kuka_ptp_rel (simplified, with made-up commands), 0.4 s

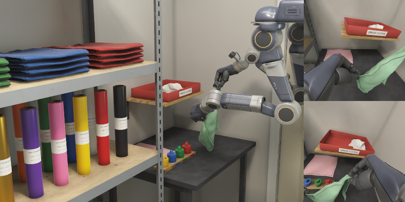R joints -11 2 -21 125 -21 -81 53, 429 -54 1123, 26 32 -91, 93 -34 14, 0, tips 15 36 125, 24 50 126, 4 49 127, -10 43 56, -22 42 51. L joints 6 -14 4 105 48 -54 -2, 420 105 999, 11 -71 -70, -99 -13 -2, 0, tips 16 -43 126, 25 -49 125, 3 -45 124, -10 -43 56, -22 -42 51. Torso joints 773. Base. Camera -461 1659 1490, 59 -77 -22, -80 -61 -2

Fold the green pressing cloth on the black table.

R: PTP_REL {A1 1.59, A2 -6.26, A3 1.86, A4 1.41, A5 3.80, A6 5.59, A7 -8.70}
L: PTP_REL {A1 -0.75, A2 -1.27, A3 0.75, A4 7.97, A5 -9.13, A6 -5.19, A7 0.87}
L: GRIP(0.3)
